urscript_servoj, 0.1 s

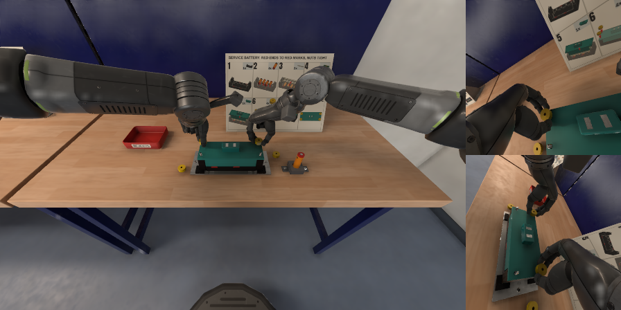R joints 116 38 -100 92 107 -53 -6, 562 -85 83, 0 0 -100, 54 84 0, 17, tips 16 30 124, 24 62 125, 5 62 125, -10 42 56, -22 42 51. L joints 130 25 -115 102 77 -76 96, 562 102 83, 1 0 -100, -95 -32 -1, 17, tips 15 -29 124, 24 -62 125, 6 -60 125, -10 -43 56, -22 -42 51. Torso joints 181. Base. Head 0 36. Camera 165 1 414, 70 0 -71, 0 -100 0
servoj([2.0317, 0.6649, -1.7531, 1.6061, 1.8615, -0.9233, -0.1069]) # right
rq_move(210) # right
set_thumb([0.016, 0.030, 0.124]) # right
set_index([0.024, 0.062, 0.125]) # right
set_middle([0.005, 0.062, 0.125]) # right
set_ring([-0.010, 0.042, 0.056]) # right
set_little([-0.022, 0.042, 0.051]) # right
servoj([2.2705, 0.4403, -2.0075, 1.7783, 1.3393, -1.3190, 1.6792]) # left
rq_move(210) # left
set_thumb([0.015, -0.029, 0.124]) # left
set_index([0.024, -0.062, 0.125]) # left
set_middle([0.006, -0.060, 0.125]) # left
set_ring([-0.010, -0.043, 0.056]) # left
set_little([-0.022, -0.042, 0.051]) # left
set_torso([0.181])
set_base([0.000, 0.000, 0.0000])
set_head([0.0016, 0.6214])

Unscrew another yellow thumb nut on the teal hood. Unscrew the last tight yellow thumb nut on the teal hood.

servoj([1.9216, 0.6061, -1.6097, 1.3989, 2.0903, -1.1385, -0.6723]) # right
rq_move(251) # right
set_thumb([0.014, 0.049, 0.117]) # right
set_index([0.022, 0.051, 0.122]) # right
set_middle([0.005, 0.053, 0.121]) # right
set_little([-0.021, 0.041, 0.051]) # right
servoj([2.2718, 0.2978, -2.0285, 1.6452, 1.4605, -1.5239, 1.9929]) # left
rq_move(250) # left
set_thumb([0.019, -0.048, 0.117]) # left
set_index([0.022, -0.053, 0.122]) # left
set_middle([0.006, -0.051, 0.121]) # left
set_ring([-0.010, -0.042, 0.056]) # left
set_little([-0.021, -0.042, 0.051]) # left
set_torso([0.180])
set_base([0.000, 0.000, -0.0005])
